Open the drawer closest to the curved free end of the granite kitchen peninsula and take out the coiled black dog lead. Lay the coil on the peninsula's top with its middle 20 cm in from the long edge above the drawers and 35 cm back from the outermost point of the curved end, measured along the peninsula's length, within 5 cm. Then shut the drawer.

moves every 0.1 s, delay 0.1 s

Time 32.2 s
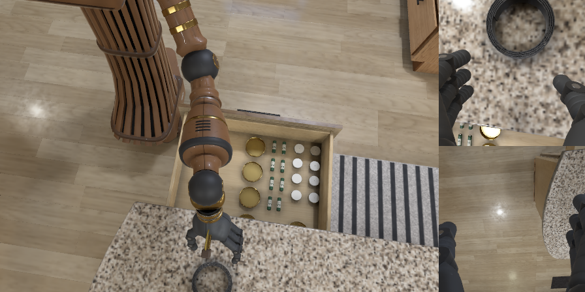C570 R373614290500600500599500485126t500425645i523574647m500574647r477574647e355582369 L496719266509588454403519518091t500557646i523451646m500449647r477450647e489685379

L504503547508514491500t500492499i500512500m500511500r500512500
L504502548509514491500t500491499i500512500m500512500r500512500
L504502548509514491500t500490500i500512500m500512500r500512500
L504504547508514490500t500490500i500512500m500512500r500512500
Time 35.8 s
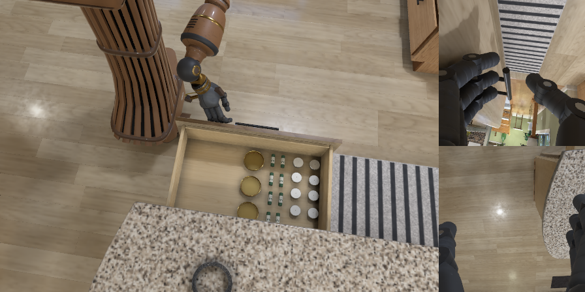C570 R373614290500600500599500485126t500425645i523574647m500574647r477574647e355582369 L503763373547584474524517596031t500525645i523477646m500477647r477476647e503688463

L493506448494503506500
L493506448495503507500i500497501m500498500
L492506448495503507500i500497500
L492506448494502507500i500497500
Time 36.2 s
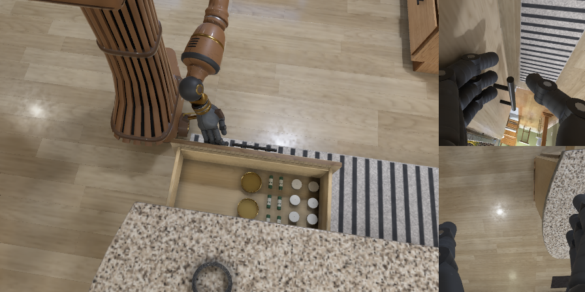C570 R373614290500600500599500485126t500425645i523574647m500574647r477574647e355582369 L500766351537585464527527592032t500525645i523476647m500476647r477476647e499695450

L493506448494502507500
L493506447494503507500
L493506447494503507500
L493506448494503507500
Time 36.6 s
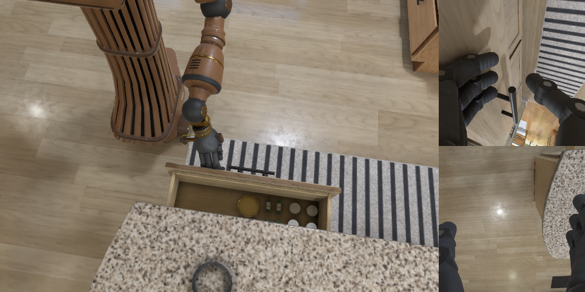C570 R373614290500600500599500485126t500425645i523574647m500574647r477574647e355582369 L496769326526585453527540588031t500525645i523477646m500476646r477476647e494701435

L493506450495503507500
L493506453495502506500i500497501
L494506458495502505500i500497501
L495504465496502504500
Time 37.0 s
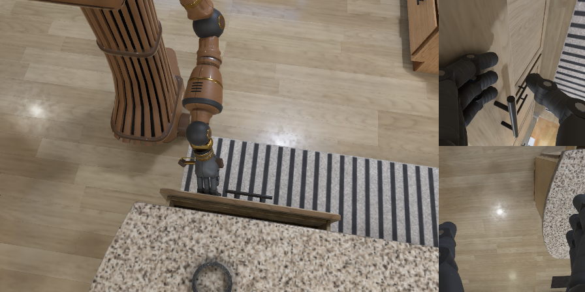C570 R373614290500600500599500485126t500425645i523574647m500574647r477574647e355582369 L493772308517583447527548583032t500525645i523476646m500476646r477476647e488703420

L496503472498501503500i500497501
L496502476
L497502478i500498501
L497502479
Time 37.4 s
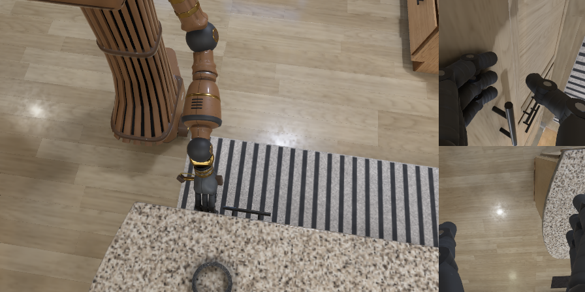C570 R373614290500600500599500485126t500425645i523574647m500574647r477574647e355582369 L491773296513582444526552581032t500525645i523475647m500476646r477476647e484703410

L497502483
L498501489i500499500
L501499501
L502497509
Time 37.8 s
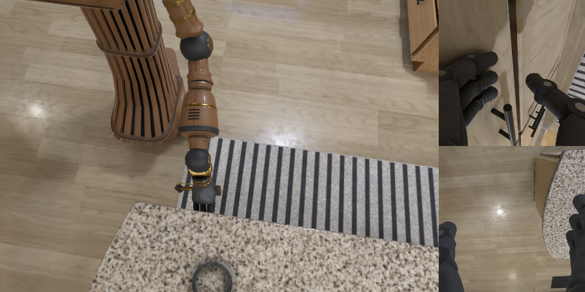C570 R373614290500600500599500485126t500425645i523574647m500574647r477574647e355583369 L490773291513582444526552581032t500525645i523475647m500476646r477477647e482702406

L503498516i500499500m500499500
L503499517i500501499m500501500
L502498510
L501499503
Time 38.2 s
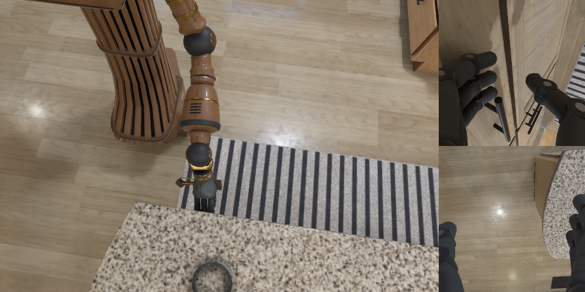C570 R373614290500600500599500485126t500425645i523574647m500574647r477574647e355582369 L491773296513582444526551582032t500525645i523476646m500476647r477476647e485703412

hold
hold
L502493511t500508500i500493500m500493500r500493500
L504486523t500516500i500485500m500484500r500484500
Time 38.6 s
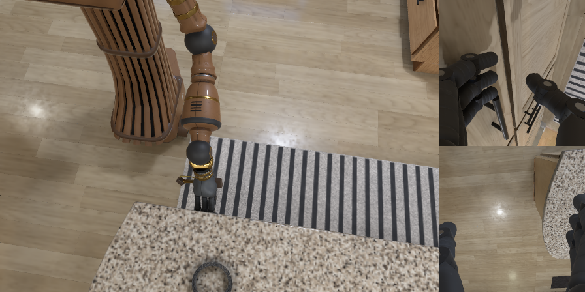C570 R373614290500600500599500485126t500425645i523574647m500574647r477574647e355583369 L491772296513582444526551582032t500526645i523476646m500476647r477476647e486703414

L505482531t500523500i500477500m500477500r500477500
L505480534t500527500i500474500m500474500r500474500
L505481533t500529500i500476500m500476500r500475500
L505483529t500530500i500473500m500476500r500475500
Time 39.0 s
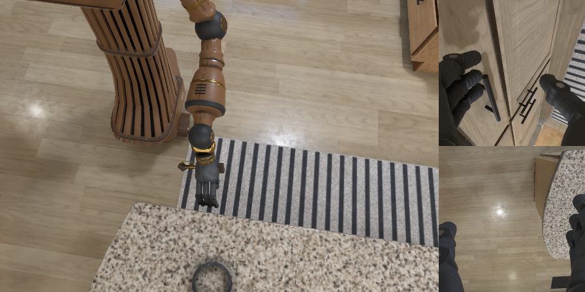C570 R373614290500600500599500485126t500425645i523574647m500574647r477574647e355582369 L494764310513582444526551582082t500550645i523450647m500450647r477450647e497699428

L504486523t500519500i500483500m500485500r500485500
L502490517i500490500m500490500r500490500
L501495509t500505499i500496499m500494499r500494499
hold
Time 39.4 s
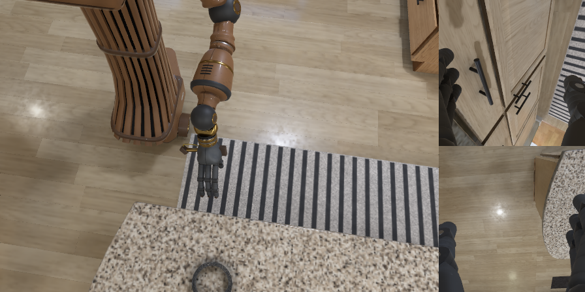C570 R373614290500600500599500485126t500425645i523574647m500574647r477574647e355583369 L495759319513582444526551582126t500572646i523428647m500429647r477429647e504695435

Li500498500
L500500500i500499500
Lm500499500
hold
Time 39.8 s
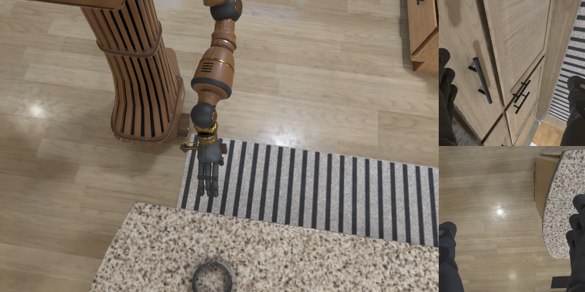C570 R373614290500600500599500485126t500425645i523574647m500574647r477574647e355583369 L495759320513582444526551582126t500576645i523426647m500426646r477426647e504695435

hold
hold
hold
hold
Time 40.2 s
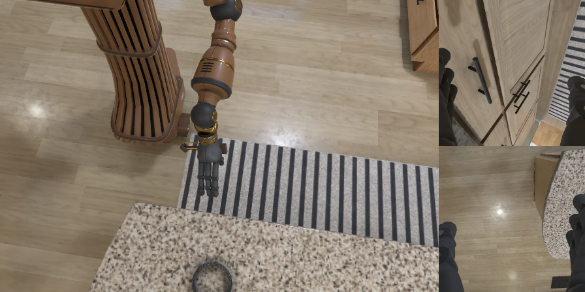C570 R373614290500600500599500485126t500425645i523574647m500574647r477574647e355583369 L495759320513582444526551582126t500576645i523426647m500426646r477426647e504695435

hold
hold
hold
hold
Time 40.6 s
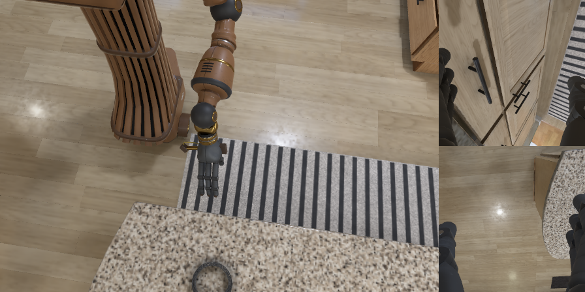C570 R373614290500600500599500485126t500425645i523574647m500574647r477574647e355583369 L495759320513582444526551582126t500576645i523426647m500426646r477426647e504695435

done
